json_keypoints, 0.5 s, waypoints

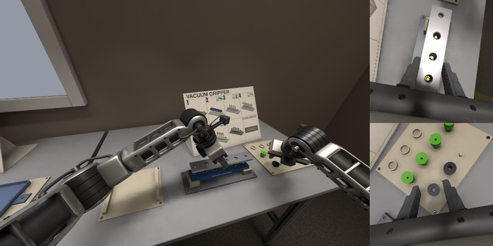R 450 -433 57, 46 -33 -82, -58 -82 0, 42. L 436 -179 95, 8 -55 -83, -99 -13 0, 39. Base. Camera 130 -10 434, 86 -10 -50, -11 -99 0
{"right": {"points": [395.1, -393.3, 155.8, 468.3, -408.0, 56.9, 432.6, -458.3, 57.2]}, "left": {"points": [427.1, -113.5, 194.7, 406.7, -183.1, 94.5, 465.5, -175.3, 94.8]}, "base": [0.0, 0.0, 0.000]}

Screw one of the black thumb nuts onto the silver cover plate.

{"right": {"points": [394.2, -394.5, 130.1, 467.6, -408.3, 31.2, 431.9, -458.6, 31.0]}, "left": {"points": [427.4, -113.1, 165.7, 412.1, -182.0, 65.6, 460.9, -175.6, 65.8]}}
